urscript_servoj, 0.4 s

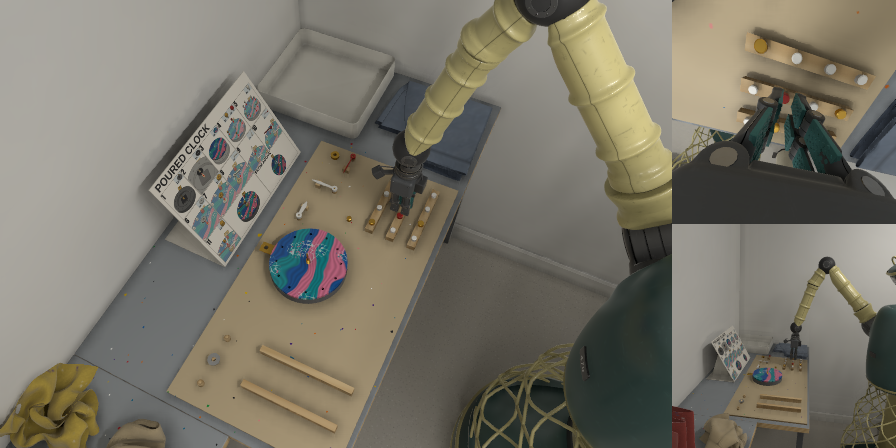R joints 145 22 -17 124 -21 -17 13, 549 -447 89, 1 1 -100, -33 -94 -2, 14. Torso joints 669. Base. Camera 616 369 1336, 7 -51 -86, -99 -11 -1
servoj([2.5311, 0.3809, -0.2988, 2.1664, -0.3726, -0.2961, 0.2312])
rq_move(223)
set_torso([0.669])
set_base([0.000, 0.000, 0.0000])

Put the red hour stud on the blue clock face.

servoj([2.5206, 0.3635, -0.3020, 2.1632, -0.3747, -0.3000, 0.2341])
set_base([0.000, 0.000, 0.0001])
